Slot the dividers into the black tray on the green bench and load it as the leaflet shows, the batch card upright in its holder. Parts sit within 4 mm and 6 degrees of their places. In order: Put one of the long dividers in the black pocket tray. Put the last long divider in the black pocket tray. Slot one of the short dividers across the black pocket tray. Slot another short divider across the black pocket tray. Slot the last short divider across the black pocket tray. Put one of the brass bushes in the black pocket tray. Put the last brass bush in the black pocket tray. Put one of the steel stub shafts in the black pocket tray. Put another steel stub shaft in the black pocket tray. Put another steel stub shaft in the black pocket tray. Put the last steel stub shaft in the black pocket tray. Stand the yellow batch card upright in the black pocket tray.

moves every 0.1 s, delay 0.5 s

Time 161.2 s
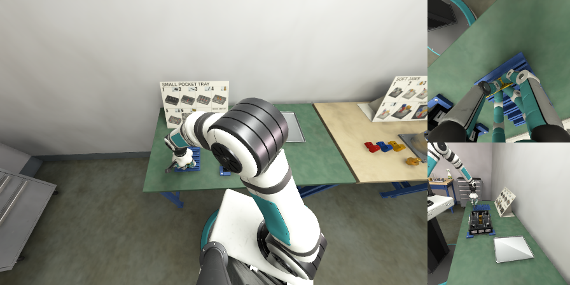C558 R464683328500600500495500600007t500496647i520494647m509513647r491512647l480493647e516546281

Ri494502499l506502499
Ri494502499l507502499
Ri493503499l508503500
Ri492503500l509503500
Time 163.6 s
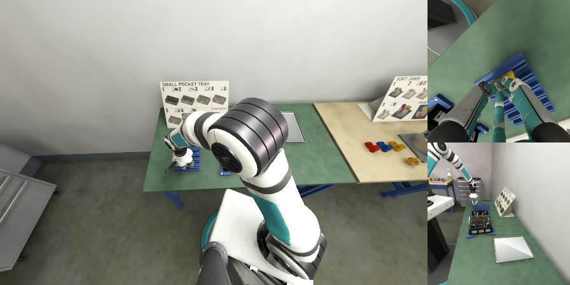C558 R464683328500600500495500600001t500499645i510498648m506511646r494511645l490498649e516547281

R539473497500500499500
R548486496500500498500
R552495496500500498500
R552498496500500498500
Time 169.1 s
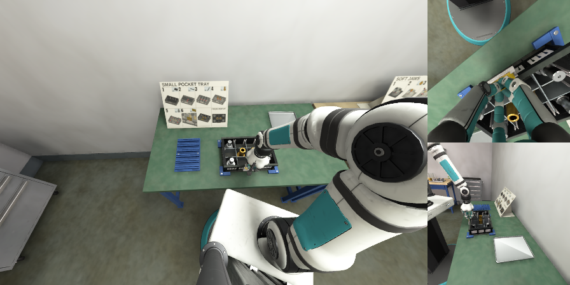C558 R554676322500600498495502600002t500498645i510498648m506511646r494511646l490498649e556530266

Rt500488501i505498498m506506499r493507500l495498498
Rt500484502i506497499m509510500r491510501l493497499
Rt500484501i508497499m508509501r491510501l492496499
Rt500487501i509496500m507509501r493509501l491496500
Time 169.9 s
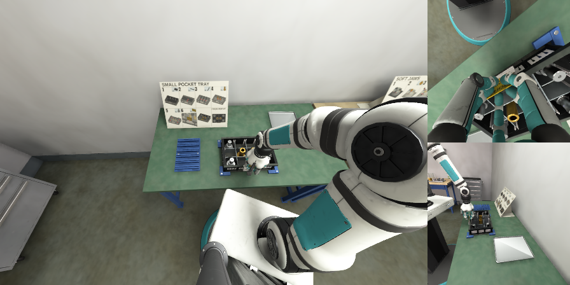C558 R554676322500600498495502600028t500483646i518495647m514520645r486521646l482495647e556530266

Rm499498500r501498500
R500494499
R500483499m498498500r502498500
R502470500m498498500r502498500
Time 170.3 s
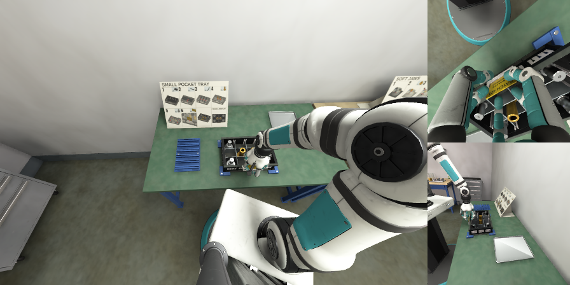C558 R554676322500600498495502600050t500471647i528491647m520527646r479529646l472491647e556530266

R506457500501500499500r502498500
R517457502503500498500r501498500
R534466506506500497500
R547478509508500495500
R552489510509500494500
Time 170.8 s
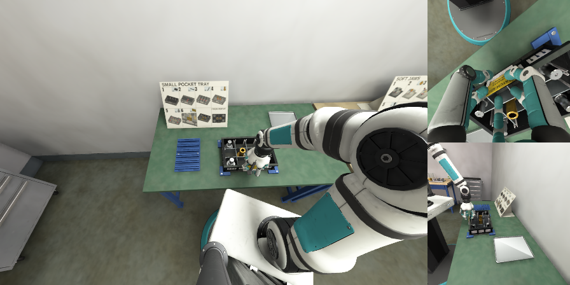C558 R554673322500600498495502600047t500470646i529491647m519526646r481527646l472491647e556529262

R554495510509499494500
R554498510510500494500
R553499510510500494500
R550500509509500494500
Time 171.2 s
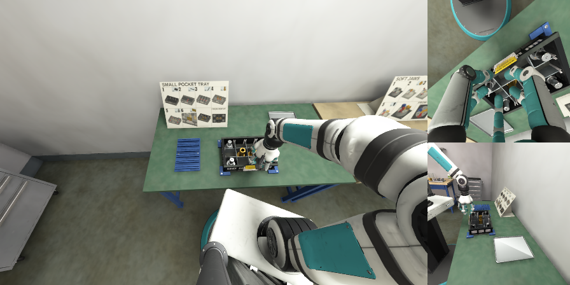C558 R562656324503600503495497600044t500470646i529491647m517524646r482525646l472491647e557527246

R544500508508500495500
R536499507507500495500
R528499505505500496500
R520500503504500497500
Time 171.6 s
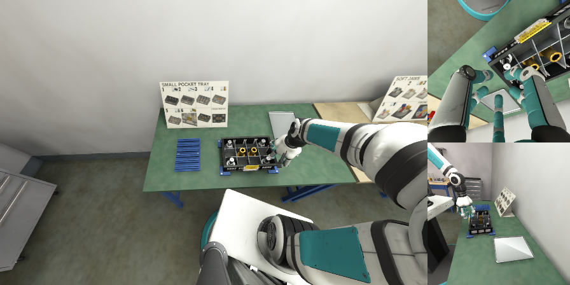C558 R585652330510598517494483598044t500470646i529491647m517524646r482524646l472491647e557527243

R513500501
R507500500
hold
hold
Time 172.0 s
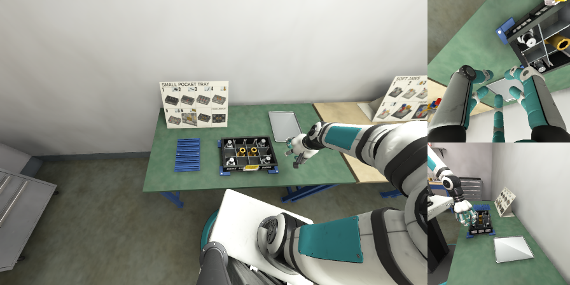C558 R604652334516594529493472596044t500470646i529491647m517524646r482524646l472491647e559527247

R501499499501500500500
hold
R500500499
R500500499
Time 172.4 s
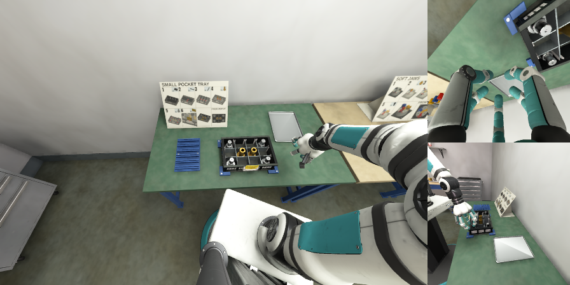C558 R610652335519593532492469595044t500470646i529491647m517524646r482524646l472491647e560527248

hold
hold
hold
hold
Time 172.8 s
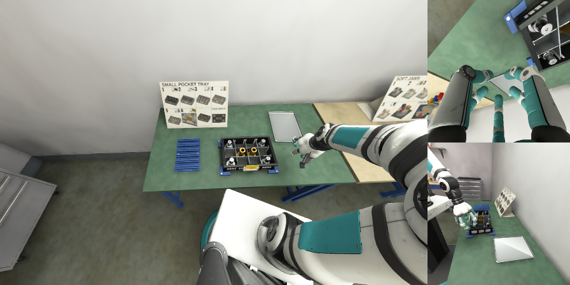C558 R610652335519593533492468595044t500470646i529491647m517524646r482524646l472491647e560527248

hold
hold
hold
hold
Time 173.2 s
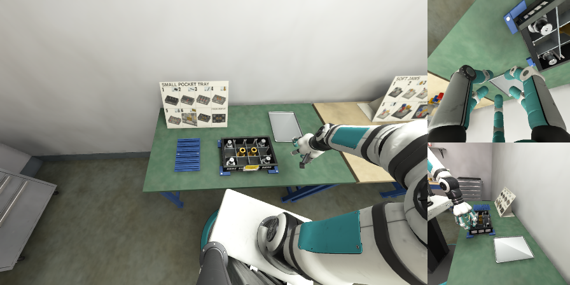C558 R610652335519593533492468595044t500470646i529491647m517524646r482524646l472491647e560527248

hold
hold
hold
hold
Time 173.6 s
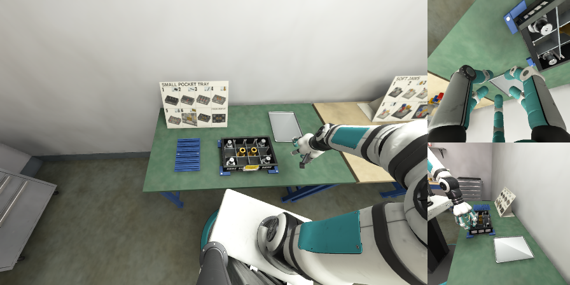C558 R610652335519593533492468595044t500470646i529491647m517524646r482524646l472491647e560527248

done
